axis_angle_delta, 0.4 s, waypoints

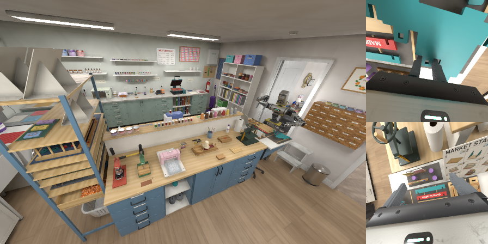R 598 -105 431, 50 0 -87, -20 -97 -11, 110. L 534 255 86, 11 -19 -98, 34 93 -14, 26. Base. Camera 2808 769 1199, -50 -71 -49, -83 55 5

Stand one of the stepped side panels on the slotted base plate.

right position: 0.0 0.0 0.0
left position: -3.5 -2.7 4.4; rotation: -0.67 -0.45 -0.59 29.0; gripper: 0.0
base: 0.0 0.0 0.0
